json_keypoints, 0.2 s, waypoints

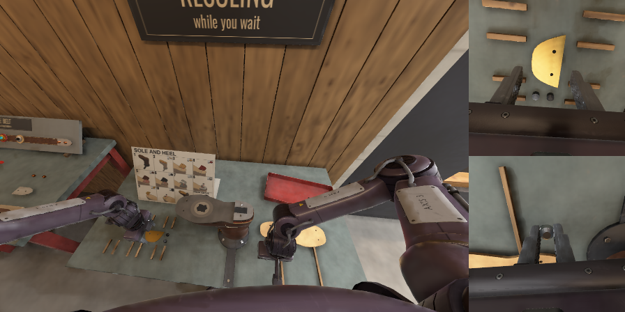R 247 -152 85, 0 -1 -100, 17 99 -1, 17. L 382 360 56, 0 0 -100, 99 -17 0, 62. Base. Camera 135 -5 800, 68 -5 -74, -7 -100 0
{"right": {"points": [246.8, -151.6, 205.1, 243.7, -170.5, 85.3, 249.9, -134.2, 85.0]}, "left": {"points": [382.2, 359.8, 176.2, 422.6, 353.1, 56.2, 341.9, 367.1, 56.2]}, "base": [0.0, 0.0, 0.000]}

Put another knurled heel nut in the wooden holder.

{"right": {"points": [246.3, -151.2, 164.8, 244.6, -161.8, 44.8, 248.0, -142.1, 44.7]}, "left": {"points": [382.2, 359.6, 176.3, 422.6, 352.9, 56.3, 341.9, 366.9, 56.3]}, "base": [-0.1, 0.2, 0.000]}
